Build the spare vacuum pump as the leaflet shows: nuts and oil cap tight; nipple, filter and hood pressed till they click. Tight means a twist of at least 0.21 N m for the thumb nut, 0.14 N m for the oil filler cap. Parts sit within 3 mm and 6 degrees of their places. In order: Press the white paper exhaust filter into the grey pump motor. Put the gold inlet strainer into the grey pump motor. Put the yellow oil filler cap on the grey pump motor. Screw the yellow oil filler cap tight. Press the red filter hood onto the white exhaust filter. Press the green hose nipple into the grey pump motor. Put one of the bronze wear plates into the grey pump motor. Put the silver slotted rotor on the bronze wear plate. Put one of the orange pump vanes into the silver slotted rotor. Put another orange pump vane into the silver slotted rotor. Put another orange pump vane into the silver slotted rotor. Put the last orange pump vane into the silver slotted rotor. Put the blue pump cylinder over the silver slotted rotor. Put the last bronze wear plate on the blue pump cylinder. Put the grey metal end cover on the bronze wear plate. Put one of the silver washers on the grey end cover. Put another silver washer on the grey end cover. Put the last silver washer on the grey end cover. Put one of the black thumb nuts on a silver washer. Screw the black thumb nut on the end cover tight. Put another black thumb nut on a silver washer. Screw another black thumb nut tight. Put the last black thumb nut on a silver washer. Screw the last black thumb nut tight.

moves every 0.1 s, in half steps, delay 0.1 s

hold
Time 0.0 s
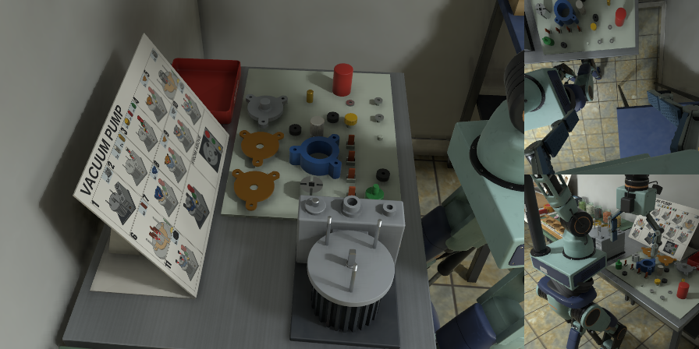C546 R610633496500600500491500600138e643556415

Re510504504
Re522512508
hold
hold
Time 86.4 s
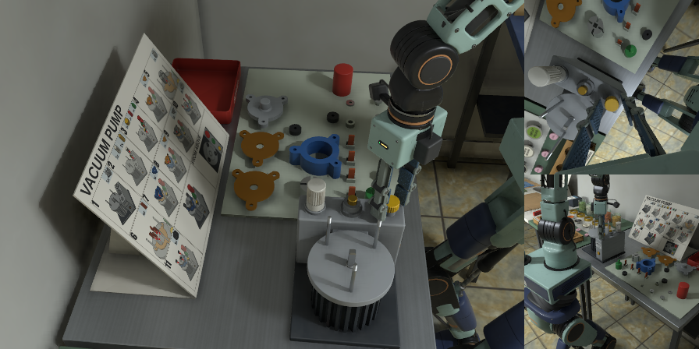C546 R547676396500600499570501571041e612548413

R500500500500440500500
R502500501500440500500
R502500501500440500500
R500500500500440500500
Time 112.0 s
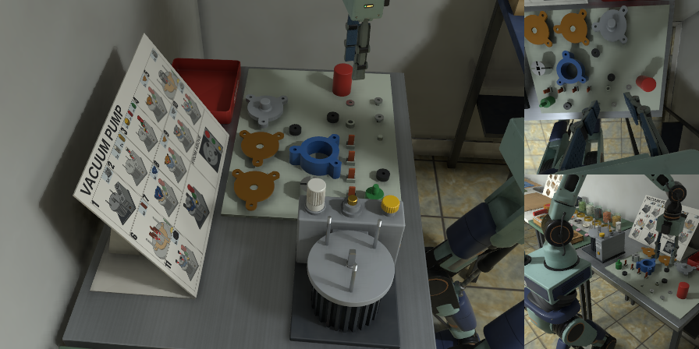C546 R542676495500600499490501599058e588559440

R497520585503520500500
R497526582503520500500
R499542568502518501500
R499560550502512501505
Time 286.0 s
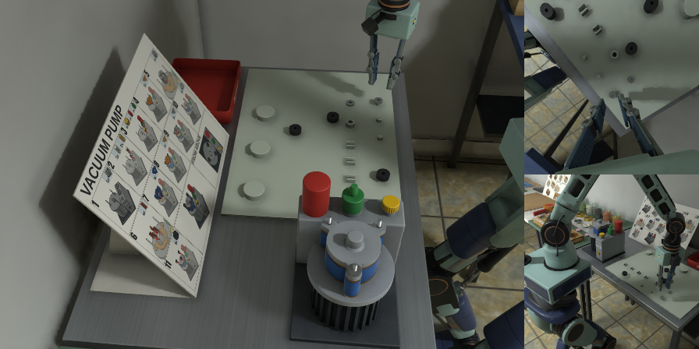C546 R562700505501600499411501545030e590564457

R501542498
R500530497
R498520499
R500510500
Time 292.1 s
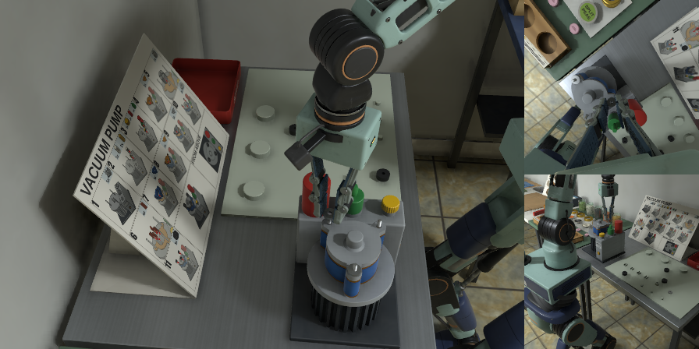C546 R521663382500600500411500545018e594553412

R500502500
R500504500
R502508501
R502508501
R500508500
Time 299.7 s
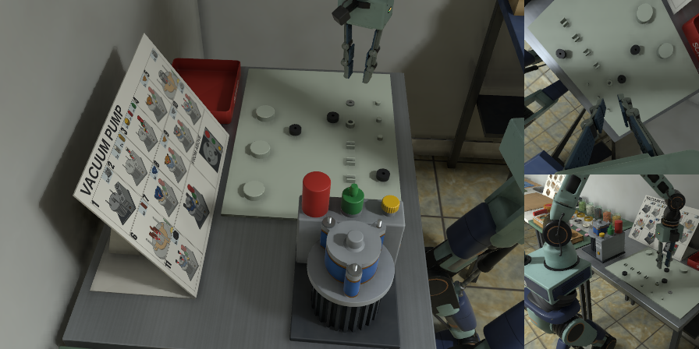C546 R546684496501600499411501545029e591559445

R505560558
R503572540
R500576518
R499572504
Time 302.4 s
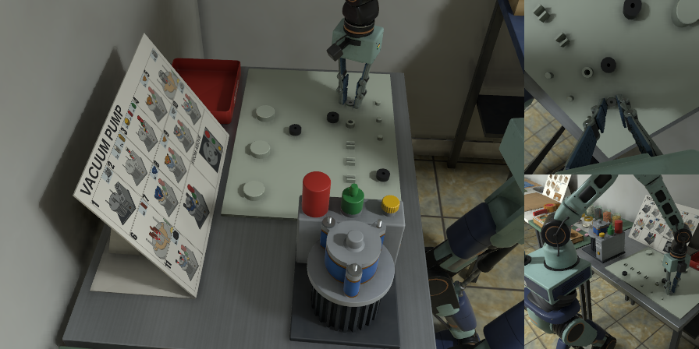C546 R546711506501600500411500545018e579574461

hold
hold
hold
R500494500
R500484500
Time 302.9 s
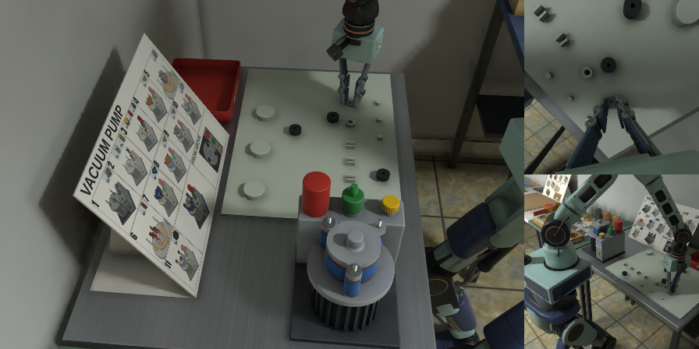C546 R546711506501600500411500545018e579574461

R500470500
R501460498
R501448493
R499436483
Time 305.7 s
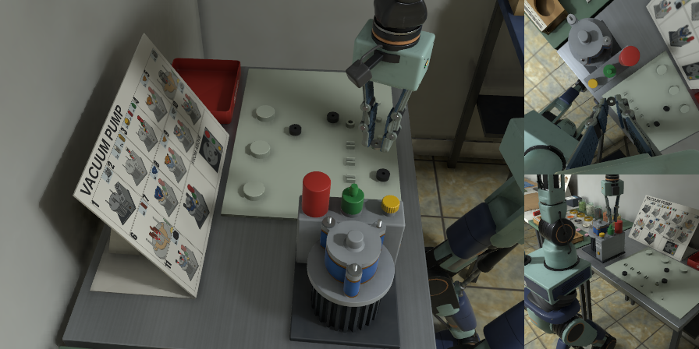C546 R541652404501600501411500545018e620547416

R497500410
R495502411
R496514422
R499528438
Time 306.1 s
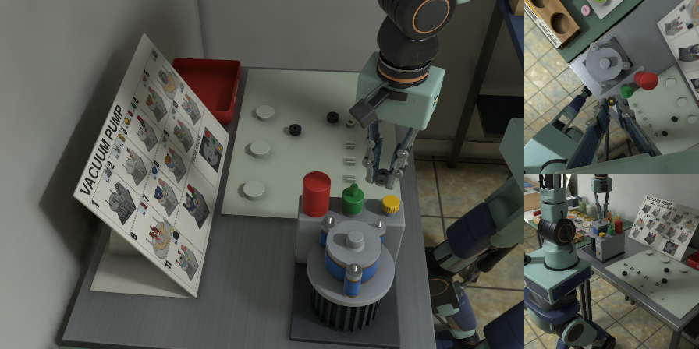C546 R540654386501600501411500545018e614548414

R499536465
R499540486
R498532496
R498522499
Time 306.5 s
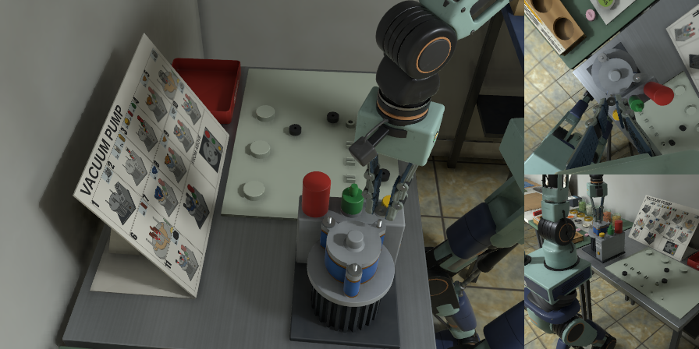C546 R540662381501600500411501545018e609549413

hold
hold
hold
hold
hold
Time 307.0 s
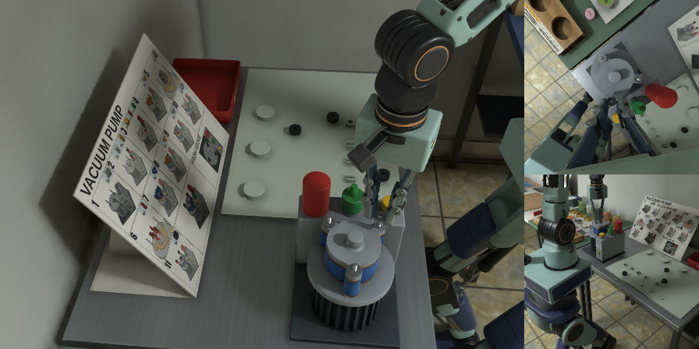C546 R540663381501600500411500545018e608549413

R500502500
R503506500
R503508500
R501508498
R500508500
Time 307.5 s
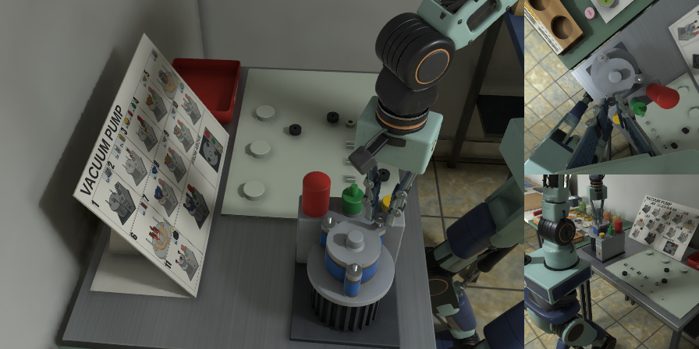C546 R540664380500600500411500545018e608549413

R500508500
R500508500
R500508500
R500508500
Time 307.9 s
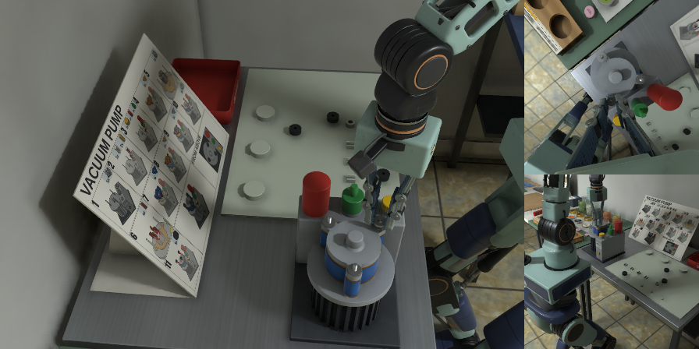C546 R540666380501600500411500545018e607549413

R500508500
R500508500
R500508500
R500508500
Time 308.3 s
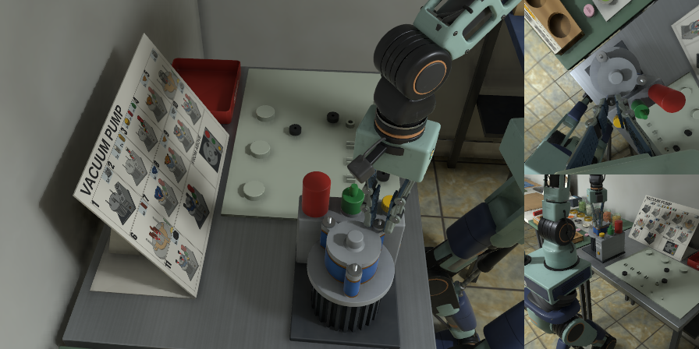C546 R540668380501600500411500545018e606549412

R500506500
R500504500
R500500500
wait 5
R500500500500500500515
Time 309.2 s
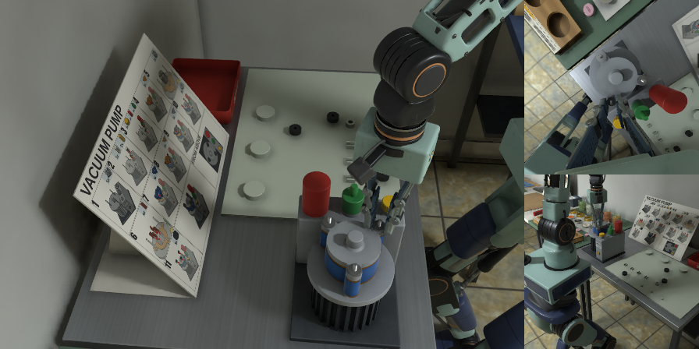C546 R540668381501600500411500545018e606549412

R500500500500500500510
hold
hold
hold
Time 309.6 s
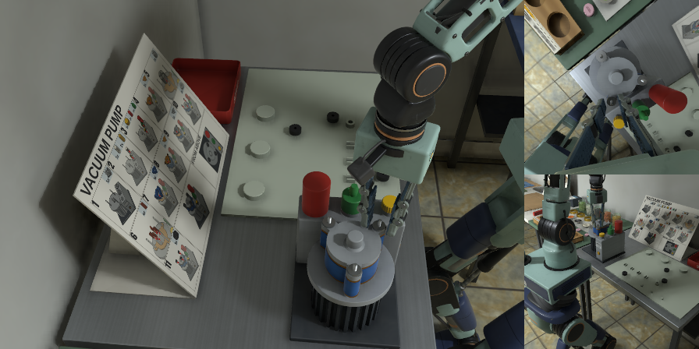C546 R540668380501600500411500545028e606549412

hold
R500494500
R500486500
R500474500
R499464502
R501454511
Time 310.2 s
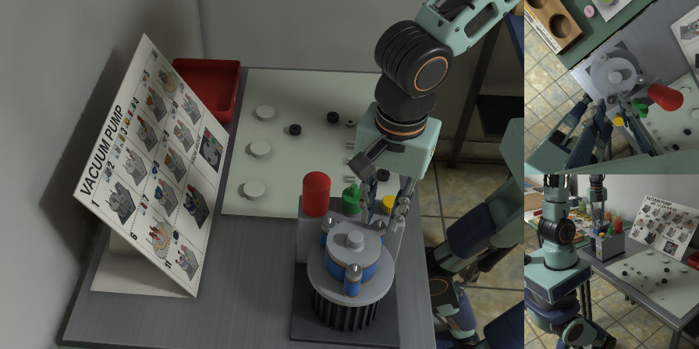C546 R540664381500600500411500545028e609549413

R506450527500500500505
R512464550500498500500
R517484571
R520498584500496500500
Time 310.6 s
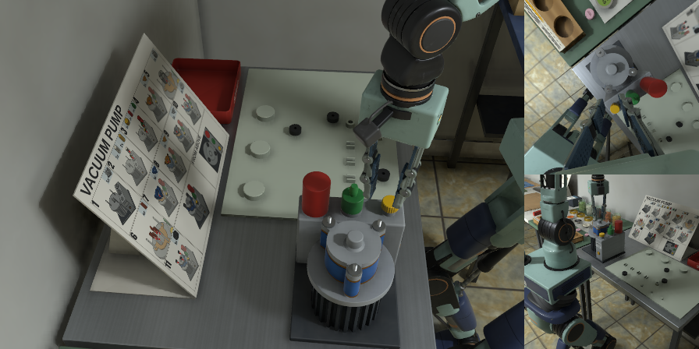C546 R542655389500600500410500544033e618547415

R523504586
R523508584501498498500
R521510582501496498500
R521512582
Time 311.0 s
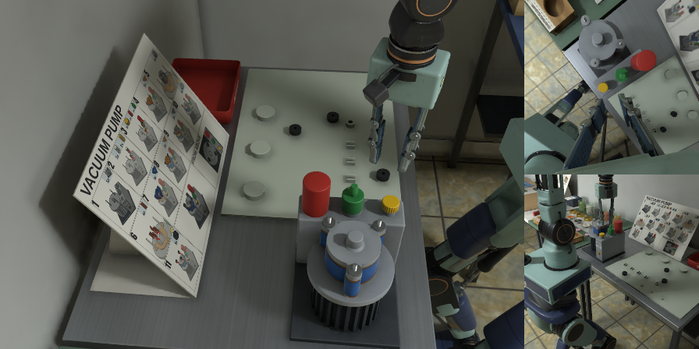C546 R546656405500600499409500542033e624547416

R523514584503498500505
R521524579503496500500
R516538573
R514556563500496500500
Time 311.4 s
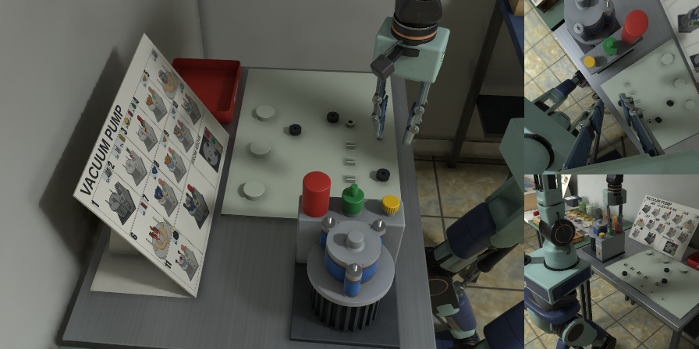C546 R551661425500600500408500539038e626547418

R513568552
R514572547503498500500
R513572543503498500500
R511574542502496501500
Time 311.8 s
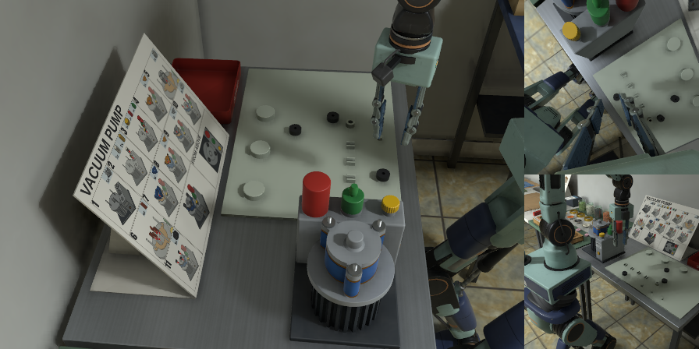C546 R554676436501600499407501537038e615547421

R507576538
R505578528502498501500
R505580518
R503574508
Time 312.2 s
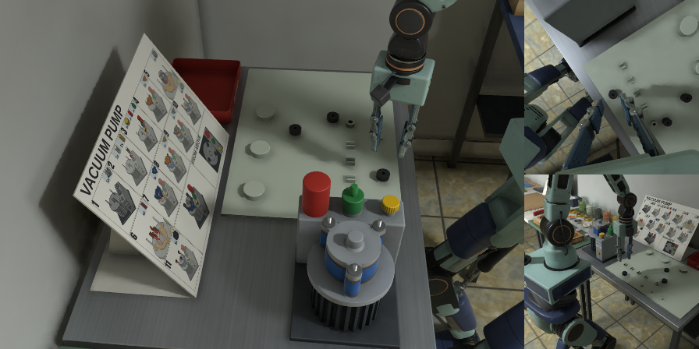C546 R555690443500600499407500536038e604550425

R502566501
R500552500
R500542500
R502530501
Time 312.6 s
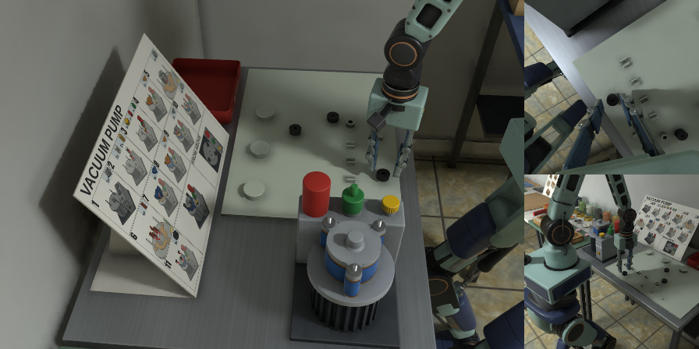C546 R556706444500600500406500535038e588557431

R502520501
hold
R500502500
hold
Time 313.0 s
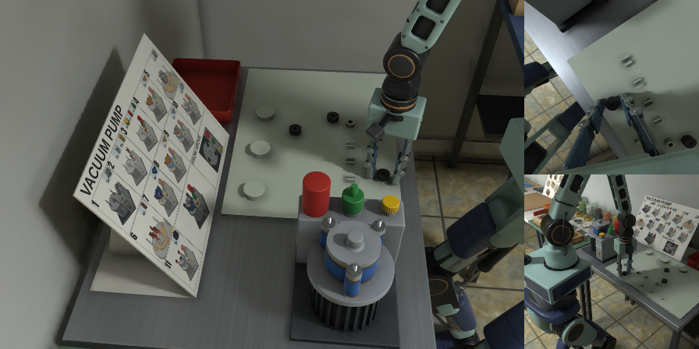C546 R556710444500600500406500535038e586558432

hold
hold
R500500500500500500503
R500500503
R500500503500500500493
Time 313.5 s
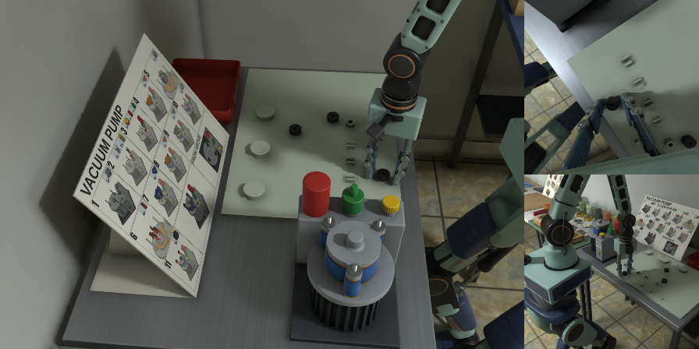C546 R556710445500600500406500535041e586558432

hold
hold
R499500502
hold
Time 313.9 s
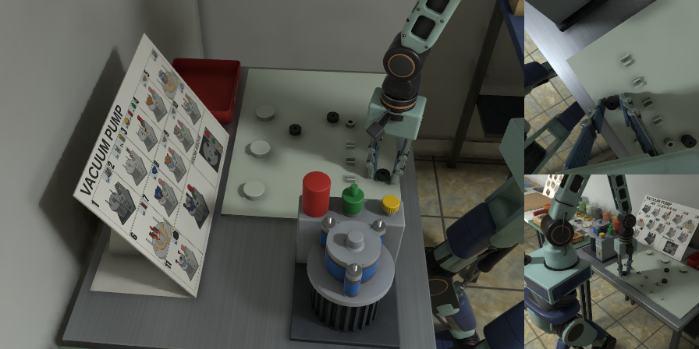C546 R556710445500600500406500535033e586558432

R500500500
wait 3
R500500500500500500467
hold
hold
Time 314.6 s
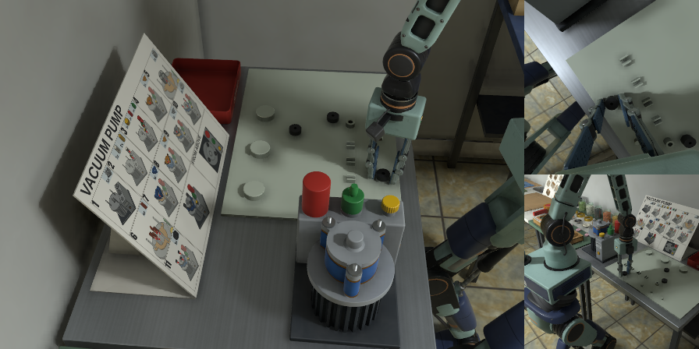C546 R556710445500600500406500535027e586558432

hold
hold
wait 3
R500494500
R500486500
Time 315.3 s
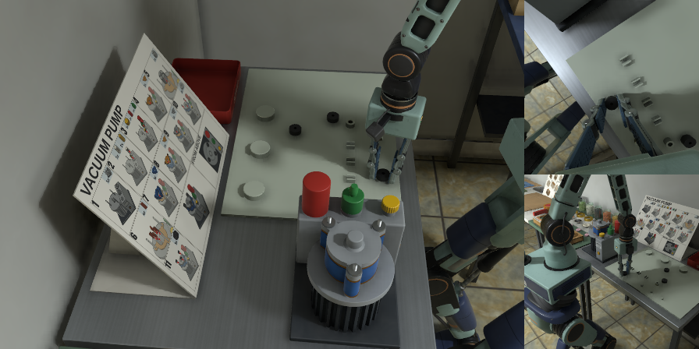C546 R556710445500600500406500535026e586558432

R498474499
R498464499
R498450499
R500440497
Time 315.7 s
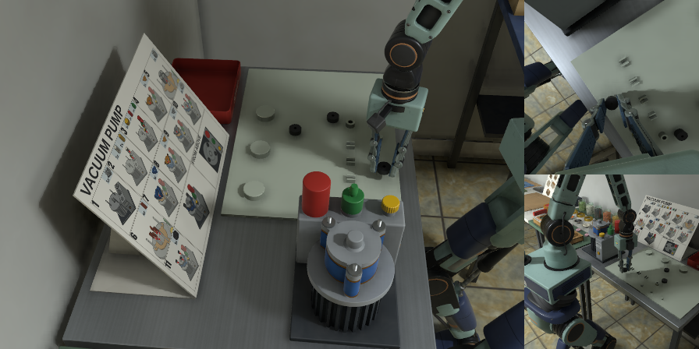C546 R556702445500600500406500535026e594554429

R497426492
R493418486501502498500
R493414481
R496418478498502499500
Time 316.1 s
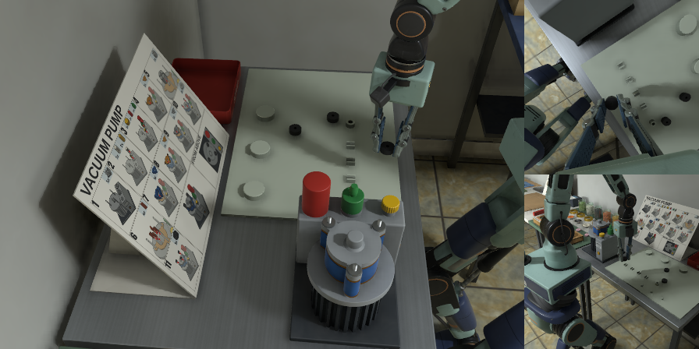C546 R555684442500600501407499536026e610548423

R494420476
R493418475498502499500
R491418474
R489418470498502499500
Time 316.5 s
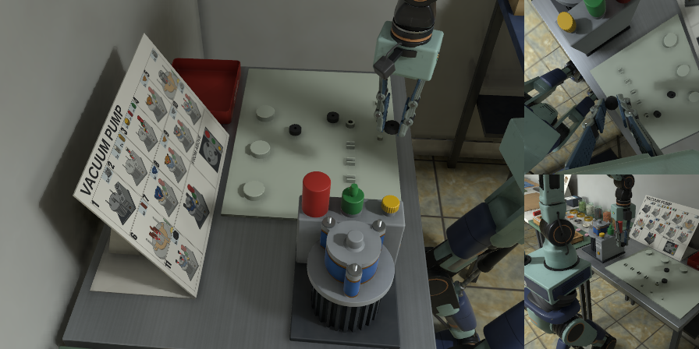C546 R553666436500600501407499538026e624547419

R485428460498504499500
R478438449
R476456434
R476478424498502499500
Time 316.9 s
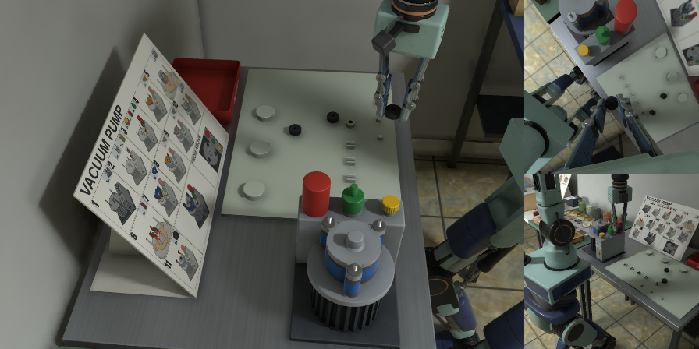C546 R550652426500600501408500539026e629547417

R473494418
R472502417500502500500
R473502415499504502500
R475500417
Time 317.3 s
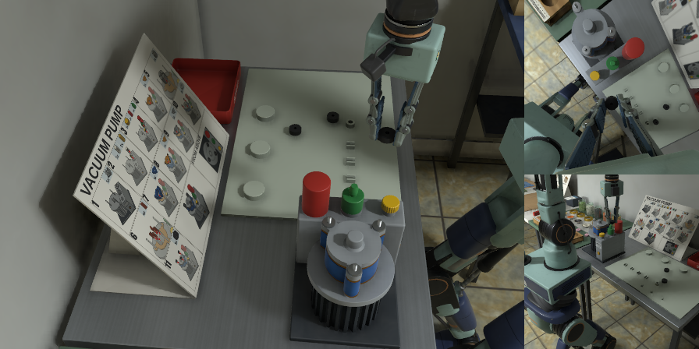C546 R544652407500600501409500542026e624547417

R475500417
R472502414498502499500
R472502414
R472500417499502502500
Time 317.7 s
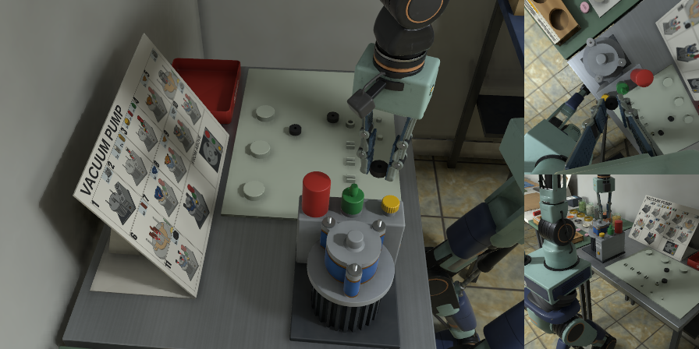C546 R538652389501600501410501543026e614548415

R472500420
R473502421499502502500
R472502420
R473504421499502502500
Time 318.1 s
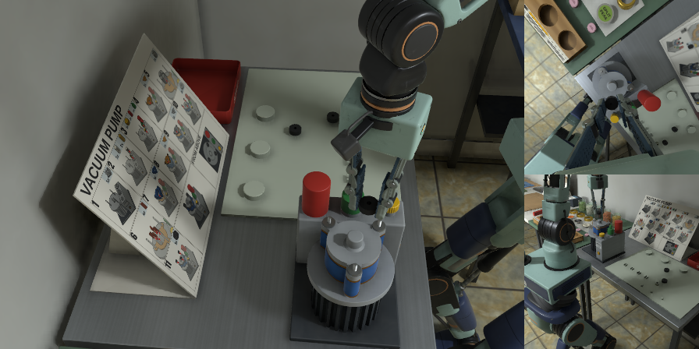C546 R532652371501600501410500544026e603550411

R479518436
R484530451499502502500
R490536472
R495536490
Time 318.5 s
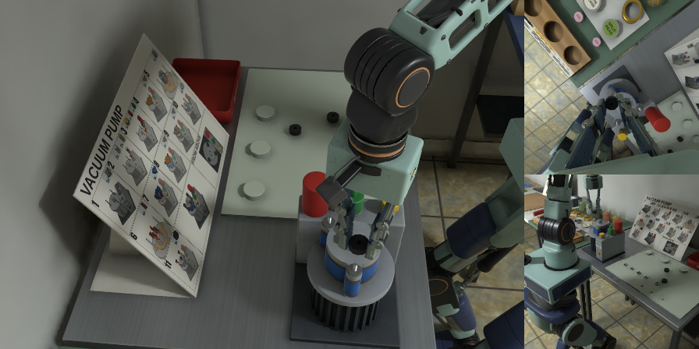C546 R528658360500600501411500545026e595554406

R498530499
R500518500
R500508500
hold
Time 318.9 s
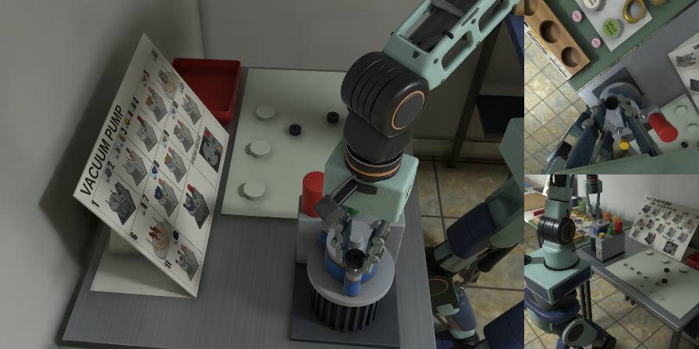C546 R528662360500600501411500545026e593554406

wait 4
R502502501
R502504501
R503504500
R501504498
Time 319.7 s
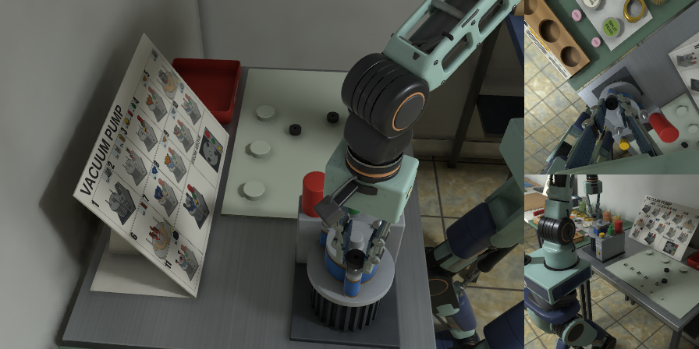C546 R528663360500600501411500545026e593554406

R498506499
R500508500
R500500500
hold
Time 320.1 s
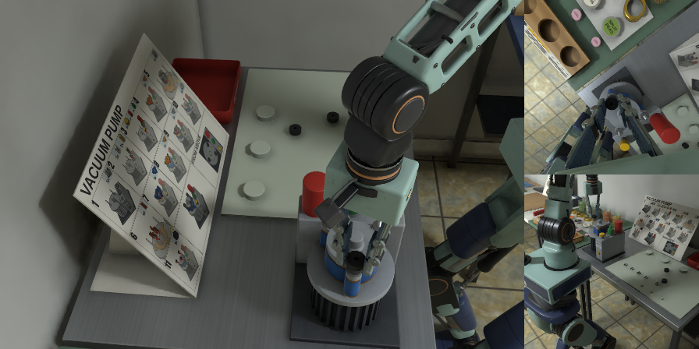C546 R528664360500600501411500545026e593555406

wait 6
R500502500
hold
R499504502
hold
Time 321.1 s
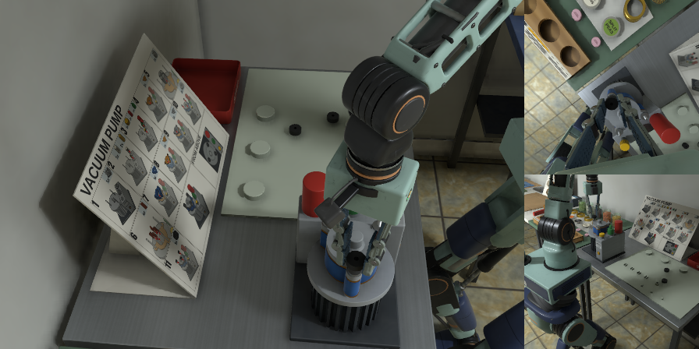C546 R528663360500600501411500545026e593554406

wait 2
R500500500
hold
R500502500
R500504500
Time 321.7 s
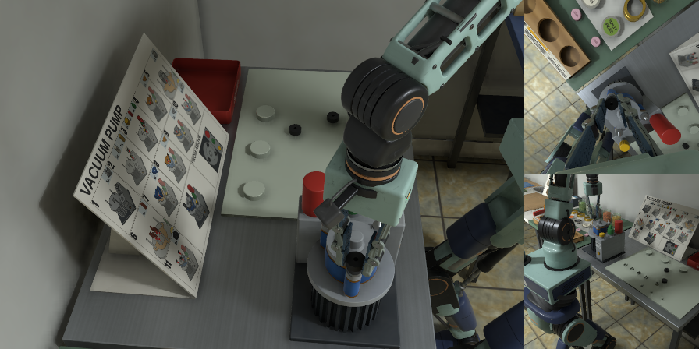C546 R528664360500600500411500545026e592555406

hold
R500502500
R500502500
R500504500
hold
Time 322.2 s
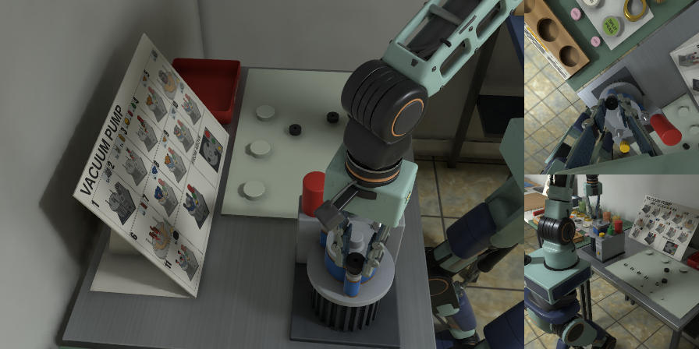C546 R528665360500600501411500545026e592555405

R500502500
R500502500
hold
hold
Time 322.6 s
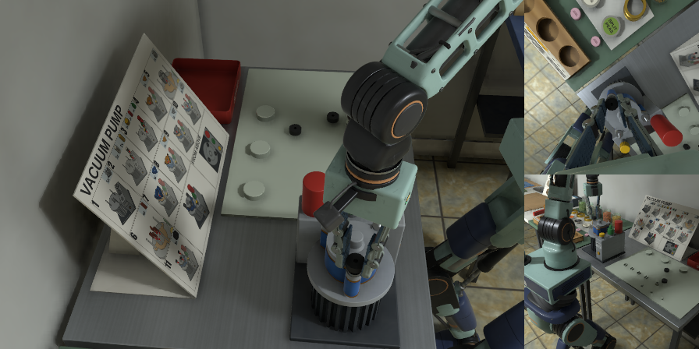C546 R528665360500600501411500545025e592555405

R500500500498504499500
R500502500498520499500
R500502500500538500500
R500504500500558500500
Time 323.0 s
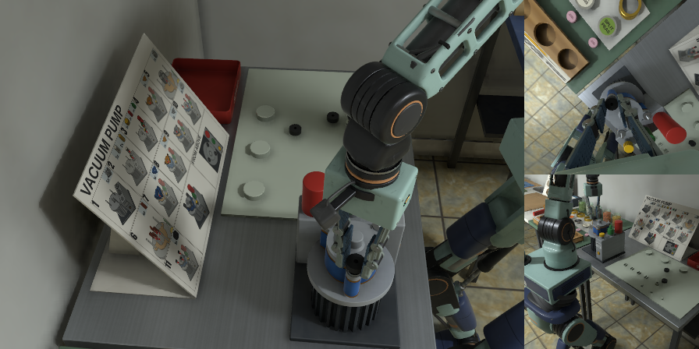C546 R528665360500600500418500558025e592555405

R500504500500574500500
R500504500500584500500
R500502500500592500500
R500502500500596500500
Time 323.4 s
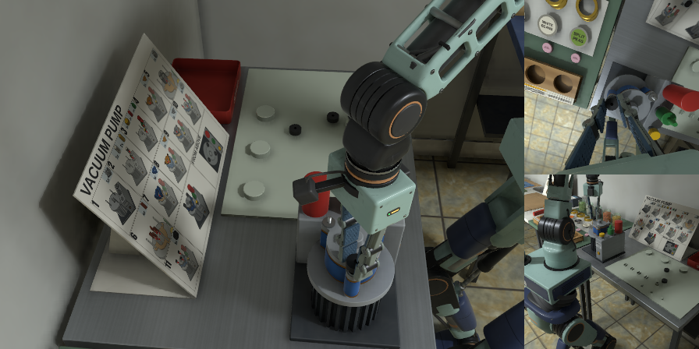C546 R528665360500600500467500595025e593555403

R500502500500594500500
R501502498500594500500
R501502498500596500500
R501504498500592500500
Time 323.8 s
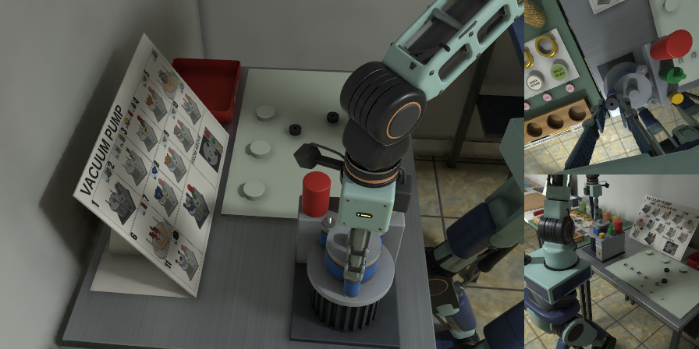C546 R528665361500600500538500593025e595555400

R500502497500594500500
R500502497500594500500
R500502497500594500500
R500502497500594500500
